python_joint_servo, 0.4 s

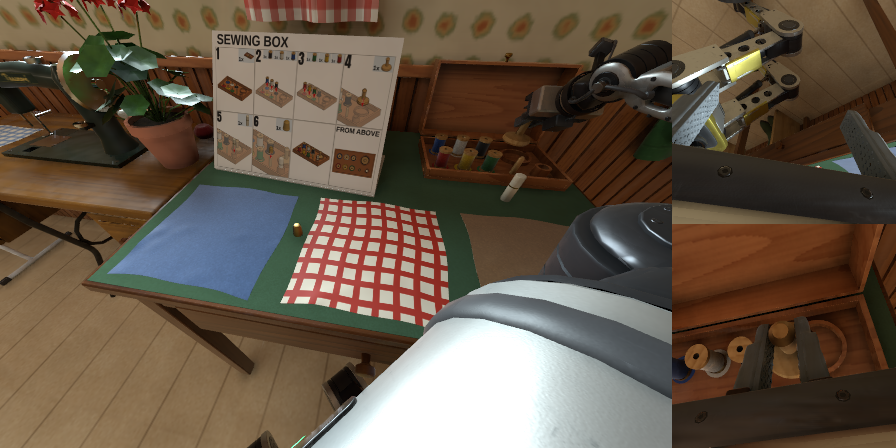R joints 79 121 -79 97 -108 45 31, 291 -731 890, 55 -54 -63, -70 -71 0, 20. L joints 69 119 -51 134 133 -94 -81, 191 334 893, -8 -36 -93, 97 -23 0, 110. Torso joints 231. Base. Head -35 46. Camera 106 -46 1105, 57 -40 -72, -57 -82 0
right.servo_j([1.386, 2.106, -1.373, 1.696, -1.880, 0.790, 0.542])
right.gripper.move(0.020)
left.servo_j([1.201, 2.070, -0.887, 2.339, 2.326, -1.641, -1.415])
left.gripper.move(0.110)
torso.move(0.231)
base.move(0.000, 0.000, 0.000)
head.move(-0.612, 0.803)

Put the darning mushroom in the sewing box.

right.servo_j([1.392, 2.109, -1.439, 1.595, -1.798, 0.704, 0.419])
right.gripper.move(0.016)
left.servo_j([1.201, 2.068, -0.885, 2.338, 2.327, -1.643, -1.414])
